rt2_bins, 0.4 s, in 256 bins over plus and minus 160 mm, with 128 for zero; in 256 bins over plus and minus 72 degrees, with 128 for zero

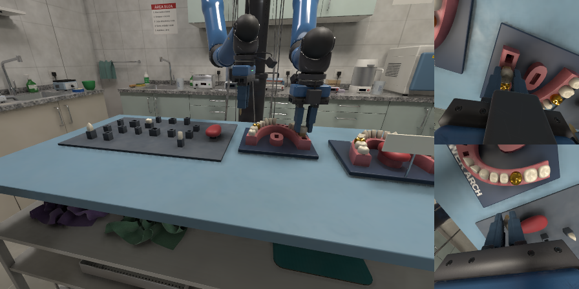R 528 8 1017, 0 0 -100, 98 -21 0, 13. L 599 196 969, 0 0 -100, 16 -99 0, 23. Base. Camera 1211 76 1151, -90 -21 -38, -22 97 0

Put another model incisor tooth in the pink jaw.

0 128 128 128 128 128 128 255 128 128 120 128 128 128 152 128 128 128
